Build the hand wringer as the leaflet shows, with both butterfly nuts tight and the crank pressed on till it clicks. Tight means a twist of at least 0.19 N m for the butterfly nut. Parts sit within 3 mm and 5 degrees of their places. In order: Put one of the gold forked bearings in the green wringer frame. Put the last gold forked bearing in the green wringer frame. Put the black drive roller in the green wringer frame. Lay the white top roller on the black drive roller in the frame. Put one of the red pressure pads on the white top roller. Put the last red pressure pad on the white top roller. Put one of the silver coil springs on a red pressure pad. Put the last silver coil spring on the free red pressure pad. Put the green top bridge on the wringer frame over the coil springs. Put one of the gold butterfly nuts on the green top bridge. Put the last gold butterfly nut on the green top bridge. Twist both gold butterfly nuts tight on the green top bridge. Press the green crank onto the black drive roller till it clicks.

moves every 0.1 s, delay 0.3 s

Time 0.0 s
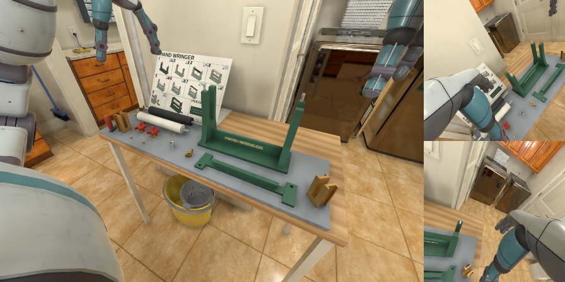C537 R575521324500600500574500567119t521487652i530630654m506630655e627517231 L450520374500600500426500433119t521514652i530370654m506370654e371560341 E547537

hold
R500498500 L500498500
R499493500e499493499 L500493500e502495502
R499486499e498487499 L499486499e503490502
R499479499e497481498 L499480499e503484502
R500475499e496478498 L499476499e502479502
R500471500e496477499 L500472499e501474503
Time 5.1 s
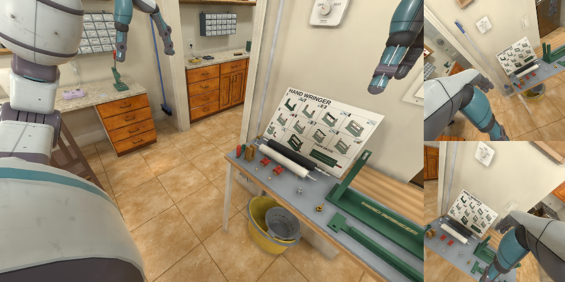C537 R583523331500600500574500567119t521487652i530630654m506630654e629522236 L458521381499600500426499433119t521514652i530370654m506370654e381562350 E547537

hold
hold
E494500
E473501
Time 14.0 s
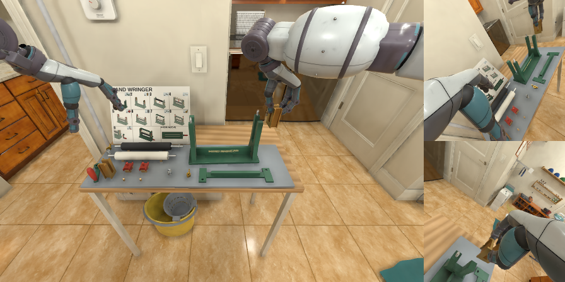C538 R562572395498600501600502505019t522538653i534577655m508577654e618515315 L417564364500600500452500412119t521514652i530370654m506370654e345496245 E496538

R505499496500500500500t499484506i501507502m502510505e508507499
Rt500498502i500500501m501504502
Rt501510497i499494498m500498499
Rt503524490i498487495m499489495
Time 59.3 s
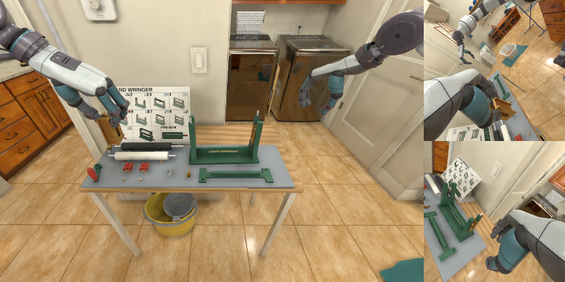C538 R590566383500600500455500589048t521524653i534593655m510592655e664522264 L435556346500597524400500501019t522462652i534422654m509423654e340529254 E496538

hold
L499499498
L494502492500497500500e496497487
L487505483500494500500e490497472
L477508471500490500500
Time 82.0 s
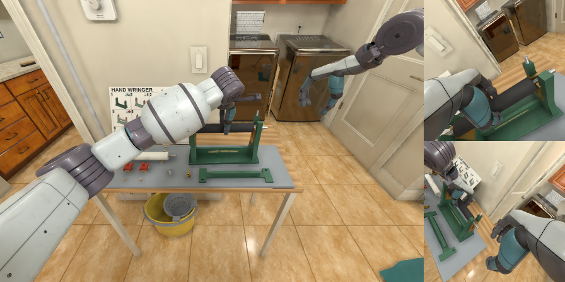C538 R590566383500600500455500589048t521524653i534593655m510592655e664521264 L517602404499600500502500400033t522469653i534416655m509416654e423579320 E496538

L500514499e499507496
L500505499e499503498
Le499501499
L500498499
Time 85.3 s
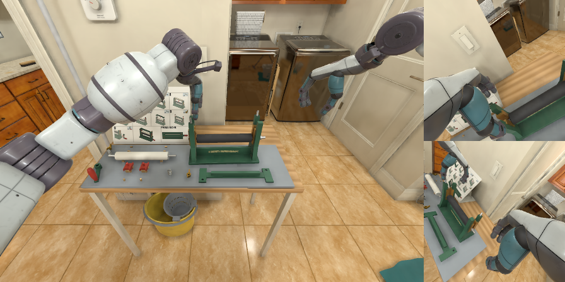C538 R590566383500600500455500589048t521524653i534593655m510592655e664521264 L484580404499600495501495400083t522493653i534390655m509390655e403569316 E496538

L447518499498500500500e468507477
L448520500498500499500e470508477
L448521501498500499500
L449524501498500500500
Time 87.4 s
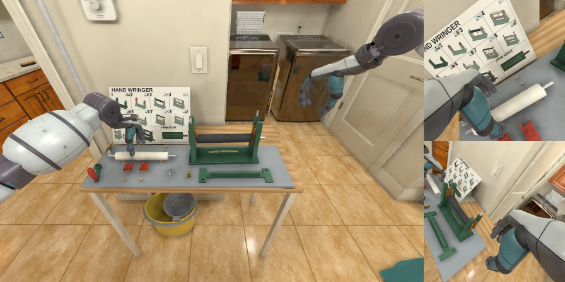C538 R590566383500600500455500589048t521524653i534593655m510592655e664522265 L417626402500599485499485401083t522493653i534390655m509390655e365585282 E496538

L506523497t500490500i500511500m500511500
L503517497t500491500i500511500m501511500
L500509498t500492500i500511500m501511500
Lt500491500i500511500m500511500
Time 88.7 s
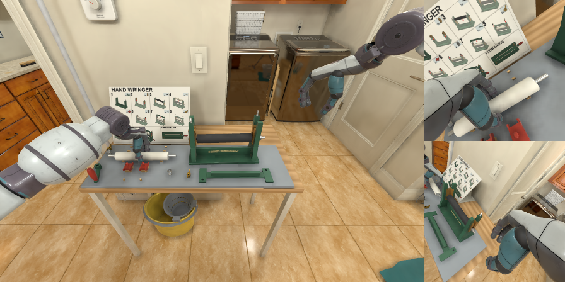C538 R590566383500600500455500589048t521524653i534593655m510592655e664521264 L421638400499599484499484401033t521470653i533417654m509417654e367590281 E496538

L505440501502499500500t504462487i497520494m498520492e497477510
L507439502502499500500t503466489i497518495m498518493e500477512
L513442501t503469490i498516495m498517493e503479514
L518444500501500500500t503471491i498515495m499516494e506480516
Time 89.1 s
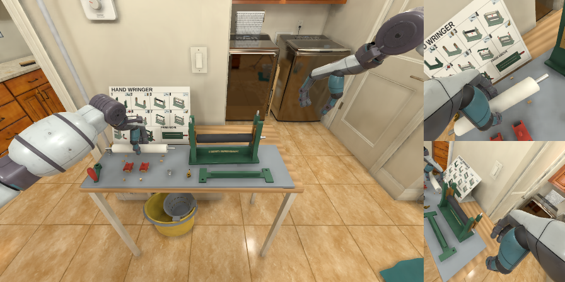C538 R590566383500600500455500589048t521524653i534593655m510592655e664521264 L421624400500599485499485401032t522470653i534417655m510417655e366585283 E496538

L524447500501500500500t503473492i499515496m499515495e510481518
L530447501502500500500i499514496e514481521
L536452501502500500500t502473492e518482524
L541459501i498514496e521484525
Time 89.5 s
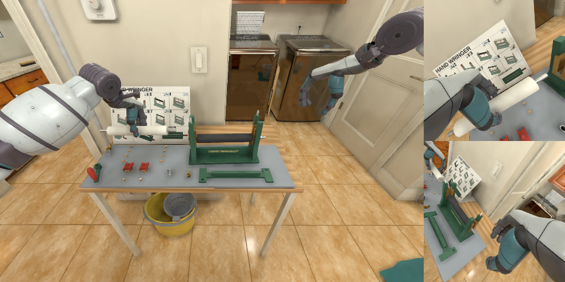C538 R590566383501600500455500589048t521524653i534593655m510592655e664521264 L426600401500599487500487401033t522470653i534417655m509417655e367576288 E496538

L546465502501500500500e525485526
L549471503502499500500e528487526
L551477503t502471491i498515496m500515494e531490525
L553482503502500501500e533492524
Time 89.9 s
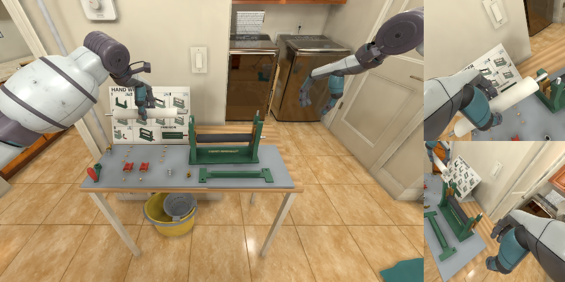C538 R590566383501600500455500589048t521524653i534593655m510592655e664521264 L441580401500600490501490400033t522470653i534417655m509417655e374568298 E496538

L555487502t502470491i498516496m499516494e534493523
L557492501502500500500e535495522
L557495502e536496520
L557497504502500500500t502471491e538496519
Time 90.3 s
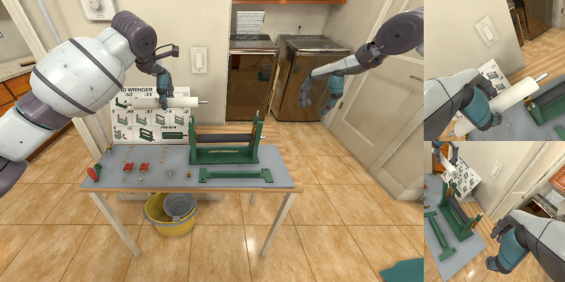C538 R590566383501600500455500589048t521524653i534593655m510592655e664521264 L462571403500600493501493400033t522470653i533417655m509417655e387564309 E496538

L557500503502500500500e539497517
L557505502502500500500e539500515
L555511500503499500500t502472492i499515496m500515494e537504512
L551520499e533509509
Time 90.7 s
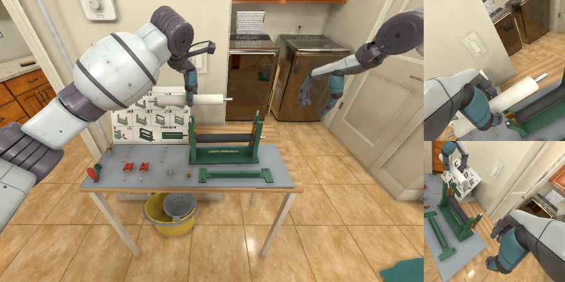C538 R590566383501600500455500589048t521524653i534593655m510592655e664521264 L486569404500600495502495400033t522470653i533417655m508417655e403562317 E496538

L539527499502500500500e524514504
L526531499502500500500e514517500
L512526499t502473492i498514496m499514494e505515498
L505519499501500499500i498513496e500512497
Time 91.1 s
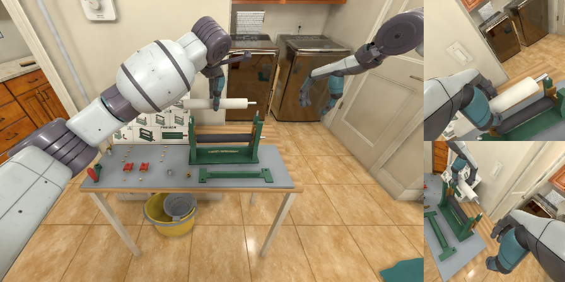C538 R590566383500600500455500589048t521524653i534593655m510592655e664521264 L509575404499600497503497400033t522470653i534417655m509417655e419564323 E496538

L501507500m499514495
Lt502472492i498514496
Lt502470491m499515494
Li498515496
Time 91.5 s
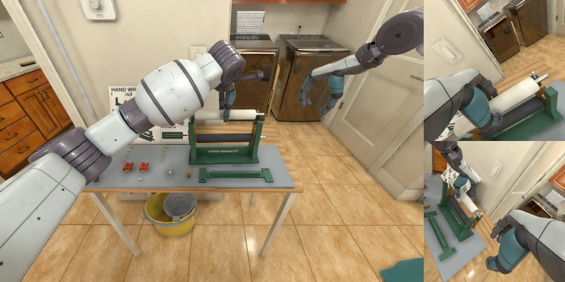C538 R590566383500600500455500589048t521524653i534593655m510592655e664521264 L517586404499600499503499400033t522470653i534417655m509417655e423570322 E496538

hold
hold
L500501499
L499505498501501500500
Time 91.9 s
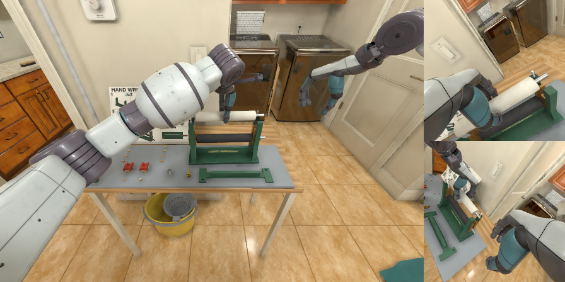C538 R590566383500600500455500589048t521524653i534593655m510592655e664521264 L517587404500600499503499400033t522470653i533417655m509417655e423570322 E496538

L499509498
L499511499
L499512500
L500513500
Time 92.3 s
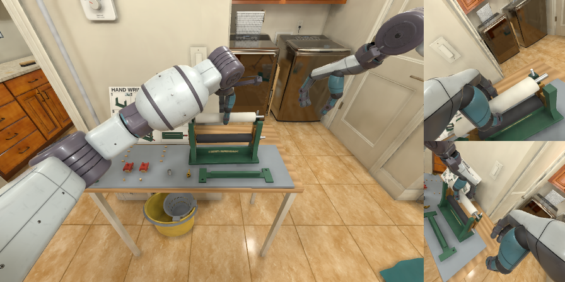C538 R590566383500600500455500589048t521524653i534593655m510592655e664521264 L516589404500600500502500400033t522470653i533417655m509417655e422572322 E496538

L500512500
L500511500
L499509500
L500509499e498503499
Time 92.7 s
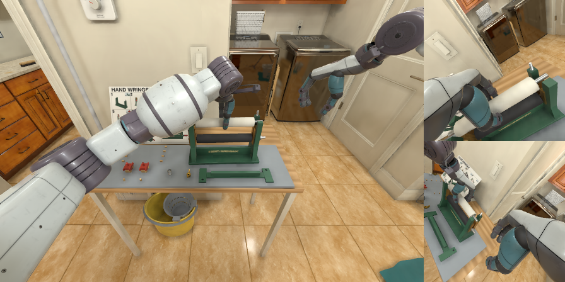C538 R590566383500600500455500589048t521524653i534593655m510592655e664521264 L516595404500600500502500400033t522470653i533417655m509417655e422575321 E496538

L500510499e498503498
L500511500e498505498
L500510500e499505498
L500509500e500505498
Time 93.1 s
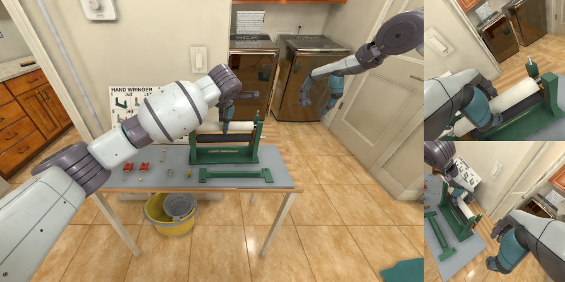C538 R590566383500600500455500589048t521524653i534593655m510592655e664521264 L516600404500600500502500400033t522470653i533417655m509417655e421577320 E496538

Le500501499
hold
L500499500
hold
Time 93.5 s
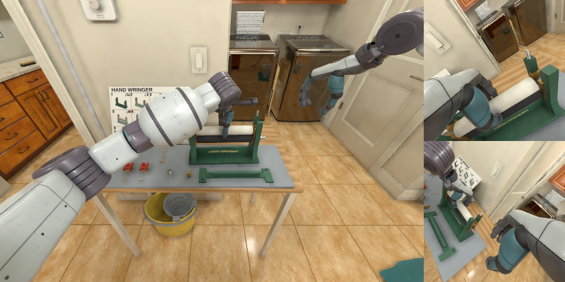C538 R590566383500600500455500589048t521524653i534593655m510592655e664522264 L516605404500600500502500400033t522471653i533417655m509417655e421580319 E496538

hold
L501498500
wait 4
L501500500t501485497i499507498m499507498
L501499500t499500500i500501500m500501500
Lt500501500i500499500m500499500
hold
Lt500499500i500499500m500499500
Lt501500500i500499500m500499500
Lt501504500i500495500m500495500
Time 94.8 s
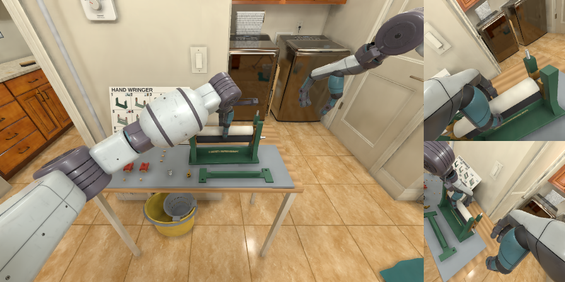C538 R590566383500600500455500589048t521524653i534593655m510592655e664522264 L517605405500600500502500400036t521473654i533416655m509416655e421580319 E496538

Lt501507499i500490499m500490499
Lt500509499i500489499m500489499
Lt500509500i500489500m500489500
Lt500509500i500490500m500490500
Lt500508500i500491500m500491500
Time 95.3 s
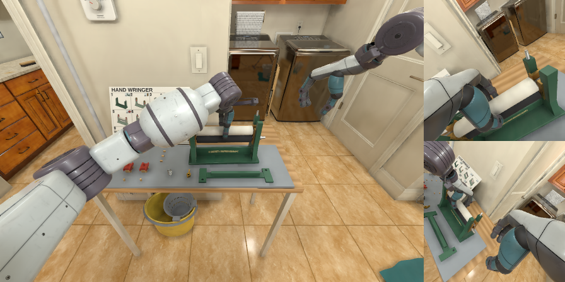C538 R590566383500600500455500589048t521524653i534593655m510592655e664522265 L517605405500600500502500400045t522477653i533411655m509411655e421580319 E496538

hold
hold
hold
Lm500499500
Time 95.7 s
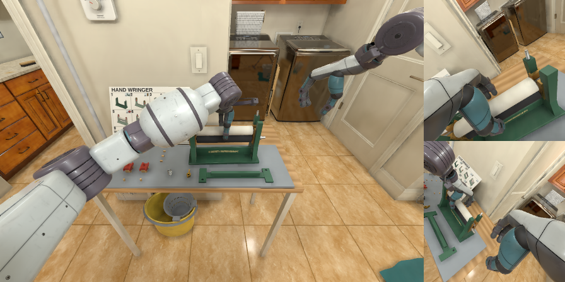C538 R590566383500600500455500589048t521524653i534593655m510592655e664522265 L517605405500600500502500400069t522487653i533398654m509397654e421580319 E496538

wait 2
L500494499
L499484499
L499472499500503500500
L499463499499508500500e495480505
L495456499499512500500e490475505
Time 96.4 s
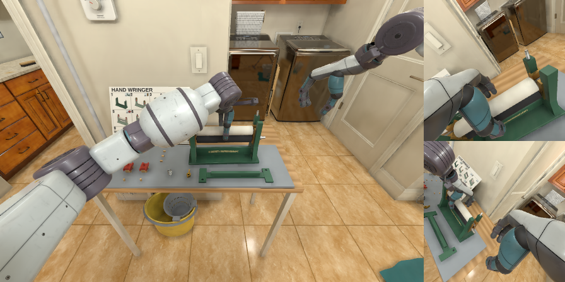C538 R590566383500600500455500589048t521524653i534593655m510592655e664522264 L517604404500600500502500400075t522490653i533395654m509394654e421580319 E496538

L489452499500515500500
L481455498500518500500
L470462496499519500500
L459475495499519500500
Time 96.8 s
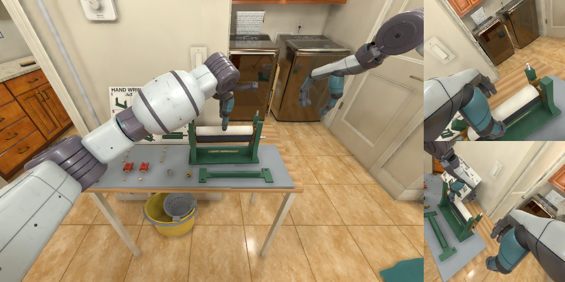C538 R590566383500600500455500589048t521524653i534593655m510592655e664521264 L516589404500600500492500400075t522490653i533395654m509394654e419572321 E496538

L450488494499518500500
L447501494499518500500e456504479
L448509495499518500500e458507477
L450516495499519500500e463511477
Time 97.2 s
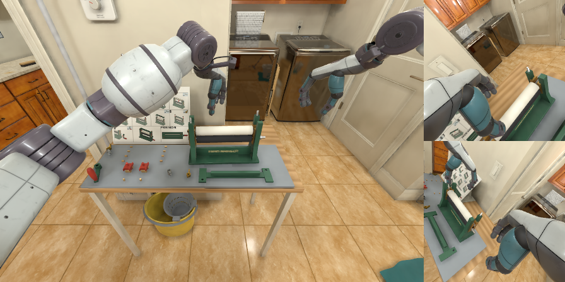C538 R590566383500600500455500589048t521524653i534593655m510592655e664521264 L504573402499600500465500406075t522490653i533395654m509394654e408566319 E496538

L452522494498519500500e467514476
L453524494498518500500e471513477
L454527494499518500500e474513477
L455529494499518500500
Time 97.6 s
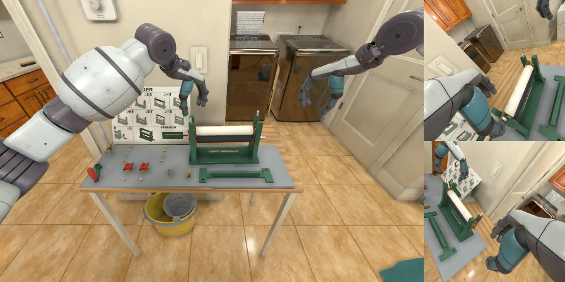C538 R590566383500600500455500589048t521524653i534593655m510592655e664522264 L483576400498600500441499419075t522490653i533395654m509394654e391569310 E496538

L457530495499518500500
L458531495499518501500
L458532493499518501500
L460532492499518500500
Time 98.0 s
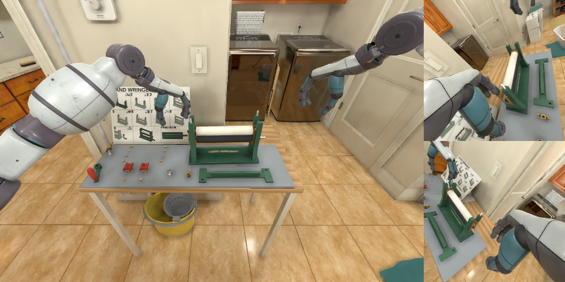C538 R590566383500600500455500589048t521524653i534593655m510592655e664522264 L463587397498600500422498438075t522490653i533395654m509394654e379574300 E496538

L462534491499518500500
L465537490499518501500
L468539489500518501500e493508489
L474539488500517501500e494508490
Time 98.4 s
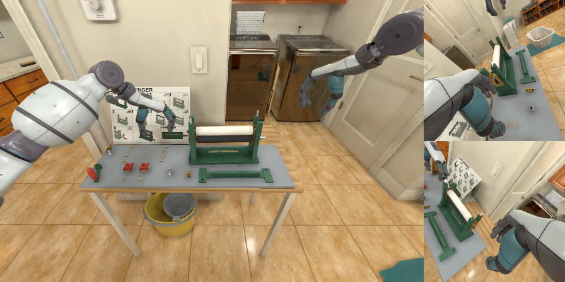C538 R590566383500600500455500589048t521524653i534593655m510592655e664522264 L446600395498600501408498461075t522490653i533395654m509394654e373580293 E496538

L481535487500516501500
L490529489499512501500
L495520493499508501500
L498512496499505501500
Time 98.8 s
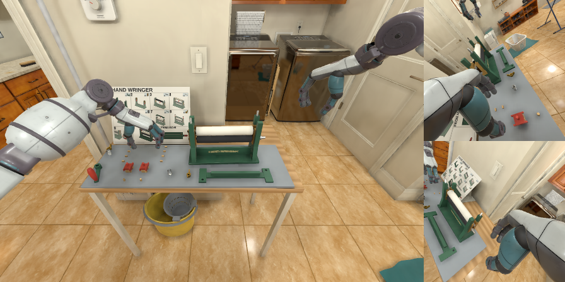C538 R590566383500600500455500589048t521524653i534593655m510592655e664522264 L432616390497600502401498486075t522490653i533395654m509394654e370584288 E496538

hold
hold
hold
L499506495t500495500i500504500m500503500
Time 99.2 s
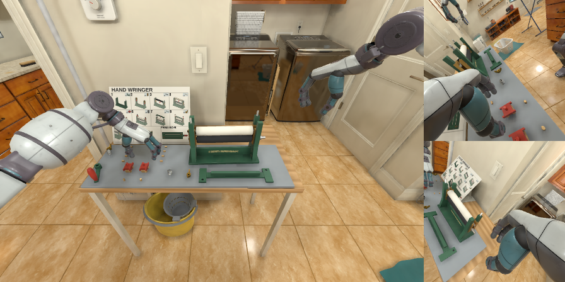C538 R590566383500600500455500589048t521524653i534593655m510592655e664521264 L429626387497600502400497500075t522490653i533395654m509394654e370587286 E496538

L499512490t500491500i500508500m500507500
L498519488500501500500t500488500i500511500m500510500
L497521491t500488500i500511500m500511500
L498520494t500490500i500511500m500511500
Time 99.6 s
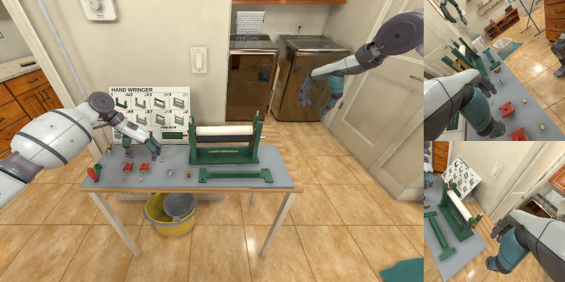C538 R590566383500600500455500589048t521524653i534593655m510592655e664521264 L429626386496600501400496501074t522490653i533395654m509394654e370587286 E496538

L499514497t500491500i500511500m500511500
L500508499t500492500i500511500m500511500
Lt500492500i500511500m500511500
L500500500501500501500t500491500i500505500m500511500
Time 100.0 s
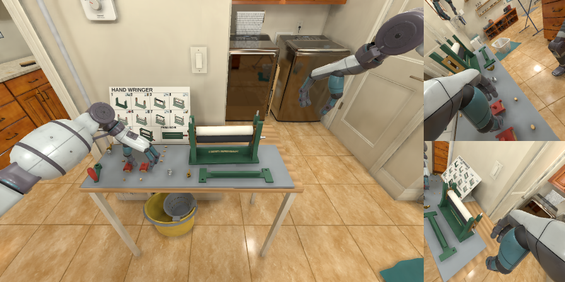C538 R590566383500600500455500589048t521524653i534593655m510592655e664522265 L428635382496600501400496501047t522476653i533409654m509407654e368591282 E496538

L500499500t499491500i500505500m500505500
L500500500500500500500t500495499i500503499m500502499
Lt501480493i499511496m499509495
L500498500t504466487i497518494m499517492
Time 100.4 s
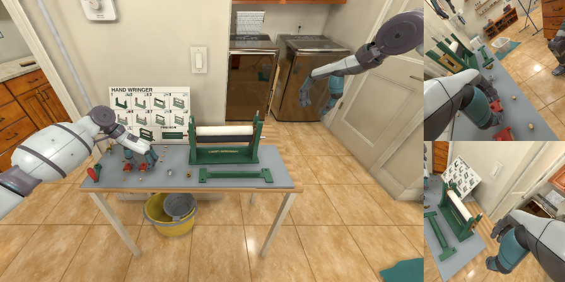C538 R590566383500600500455500589048t521524653i534593655m510592655e664521264 L428637382496600502400496501027t522468653i534421655m509420655e368592281 E496538

L501488501t504462484i497520493m498519491
L504476500t504461485i497521493m498520492e497489504
L515465498t504462485i497522492e498486506
L526460496500499500500m500520491
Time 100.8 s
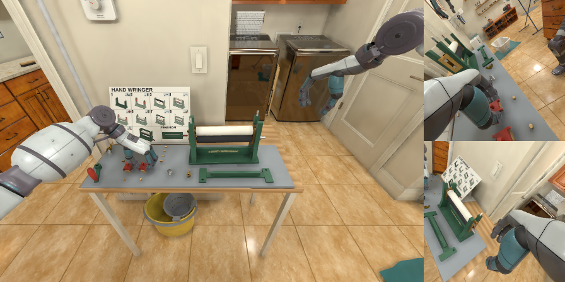C538 R590566383500600500455500589048t521524653i534593655m510592655e664521264 L428636382496600502400496502024t522466653i534422654m509421654e368592281 E496538

L537461494
L543468492
L548473491
L550476490499499499500e512496515
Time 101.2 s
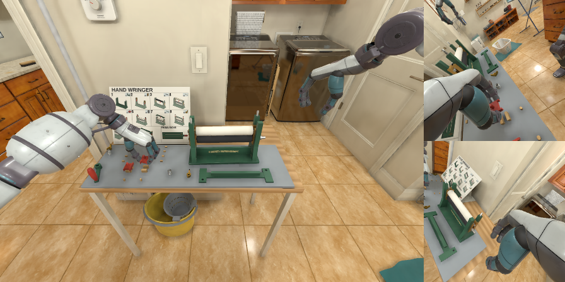C538 R590566383500600500455500589048t521524653i534593655m510592655e664521265 L434623381496600502400496501023t522465653i533422654m508422654e368587284 E496538

L552478491
L553479493500499500500
L555481495500499500500
L555481498500499499500
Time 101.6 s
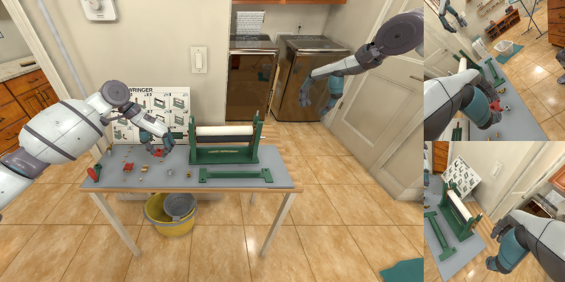C538 R590566383500600500455500589048t521524653i534593655m510592655e664521265 L453611377496600502400496500023t522465653i533422654m510422654e373585290 E496538

L555482501
L554481505500499499500e532492526
L553481508e535489526
L552480511e538488526
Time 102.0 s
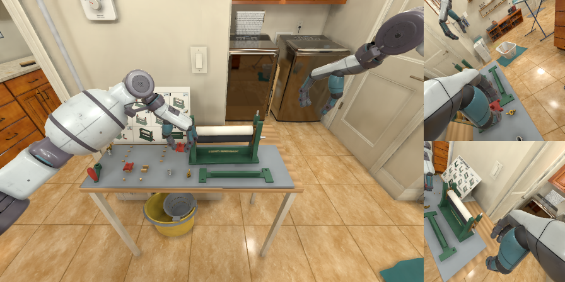C538 R590566383501600500455500589048t521524653i534593655m510592655e664521265 L476602375496600501400496498023t522465653i533422654m510422654e383584299 E496538

L551481515501499500500e541487526
L550482519e542485525
L550482522501499499500e545483523
L549482523e547481521
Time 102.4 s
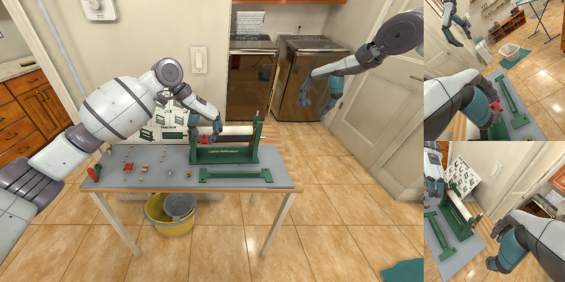C538 R590566383501600500455500589048t521524653i534593655m510592655e664521265 L499594378496600501400496498023t522465653i533422654m510422654e398580311 E496538

L548483525e548480519
L547485527501499500500e550479517
L548487528e553478515
L549489528501499499500e554477512
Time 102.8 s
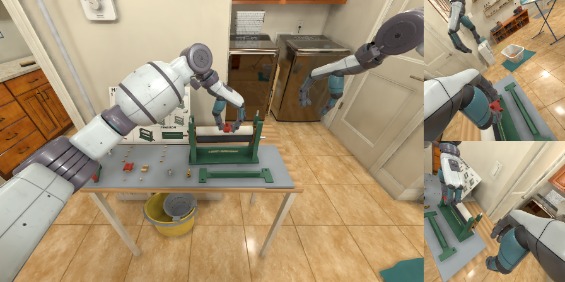C538 R590566383501600500455500589048t521524653i534593655m510592655e664521264 L520587386496600500400496496023t522465653i533422654m510422654e418573321 E496538

L544497526e549482507
L535505522502499500500e541487504
L523512515e526495501
L512512508e510497500
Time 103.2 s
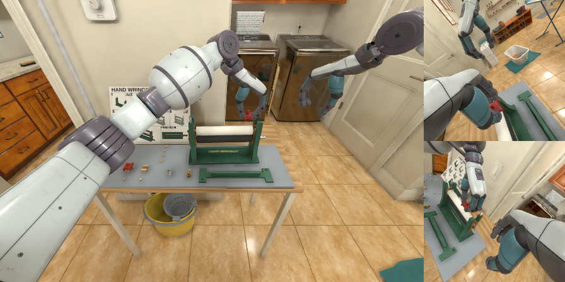C538 R590566383501600500455500589048t521524653i534593655m510592655e664521265 L541581397497600500400497495023t522465653i533422654m510422654e441562327 E496538

L503508504501499499500t505462485i497520493e500499500
L499503502
hold
hold
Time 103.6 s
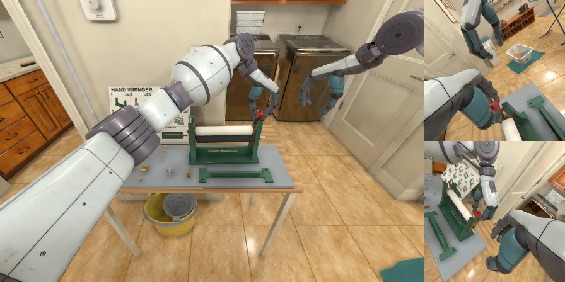C538 R590566383500600500455500589048t521524653i534593655m510592655e664521264 L552584404496600500400496495023t522465653i533422654m510422654e454558328 E496538

hold
hold
hold
L500501501
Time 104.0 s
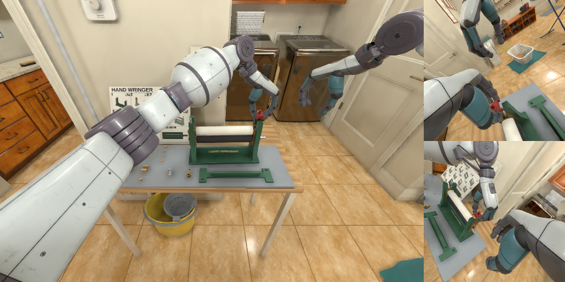C538 R590566383500600500455500589048t521524653i534593655m510592655e664521265 L552585404497600501400497494023t522465653i533422655m510422654e453559328 E496538

hold
hold
hold
L500501499500501500500
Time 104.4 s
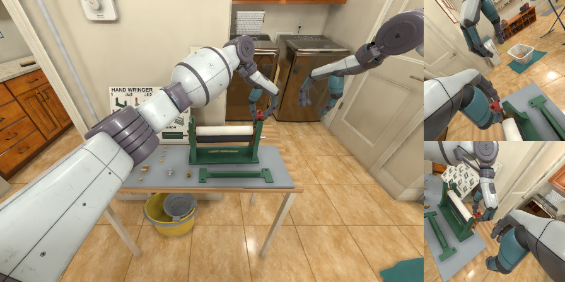C538 R590566383500600500455500589048t521524653i534593655m510592655e664521265 L552585405497600501400497494023t522465653i533422655m510422654e453559328 E496538

L500503498499502499500e497497501
L501505498e496496501
L500507499e496497501
L501508499
L500511500
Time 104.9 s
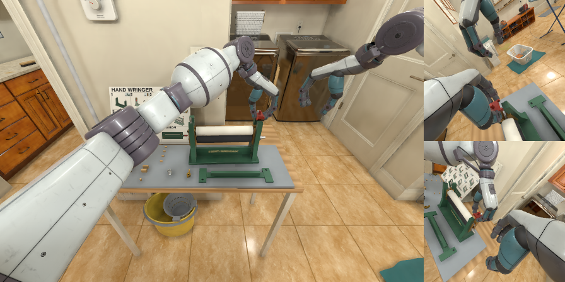C538 R590566383500600500455500589048t521524653i534593655m510592655e664521264 L552586404497600501400497495023t522465653i533422655m510422654e453558328 E496538

L500516500
L500520500
L500518500
L501512500
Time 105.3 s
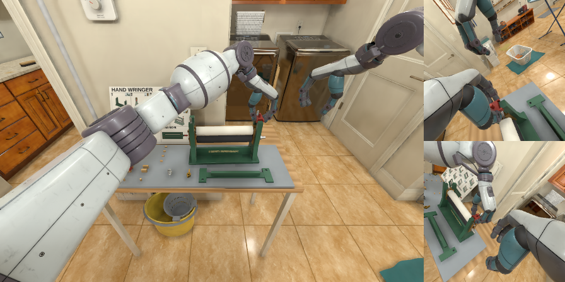C538 R590566383500600500455500589048t521524653i534593655m510592655e664521265 L553590404498600500400498496023t522465653i533422655m510422654e452558328 E496538

L501506500
hold
hold
hold
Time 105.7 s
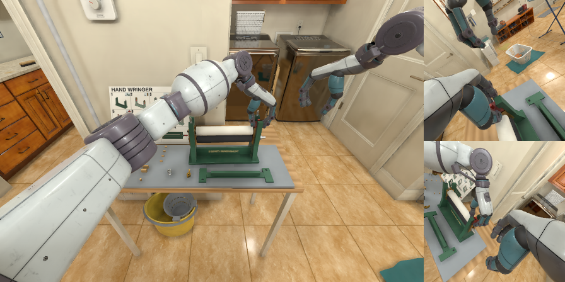C538 R590566383500600500455500589048t521524653i534593655m510592655e664521264 L552596404498600500400498496023t522466653i533422655m510422654e452563327 E496538

L500501501
hold
hold
hold
L500500500
